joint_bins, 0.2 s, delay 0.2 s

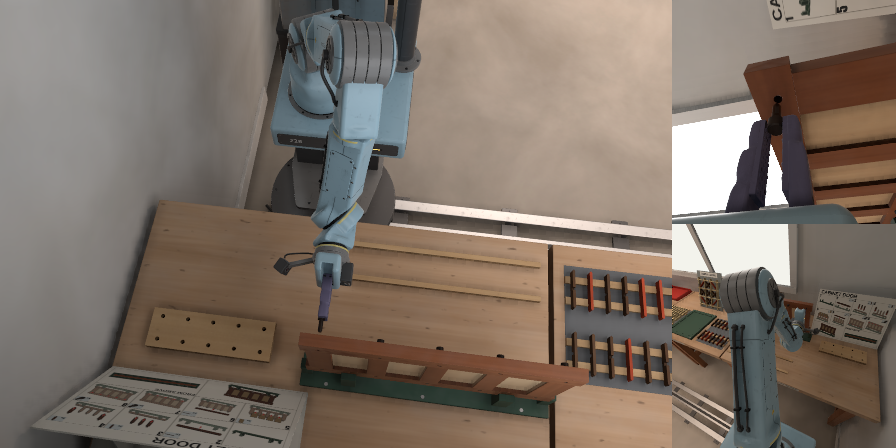R joints -26 40 -16 125 38 -85 -59, 653 96 252, 100 1 -1, -1 -1 -100, 11. Torso joints 592. Base. Camera 940 180 1287, -40 -8 -91, -14 99 -2

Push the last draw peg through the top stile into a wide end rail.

128 129 128 123 127 133 126 0 128 128 128 128
